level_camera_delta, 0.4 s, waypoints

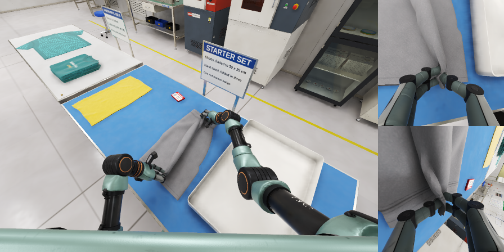R 99 664 595, -42 66 62, -57 -72 38, 0, tips 0 -7 142, 12 11 146, -12 10 146. L -119 641 225, 46 87 16, 69 -24 -68, 0, tips 0 5 142, 12 -7 145, -12 -9 145. Base. Head 1 51. Camera 714, 0 78 62, 100 0 0

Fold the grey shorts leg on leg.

R503506499498499502500t500514493i500484493m500486493 L516524487500500497500t500486493i500513494m500515493 B500500500
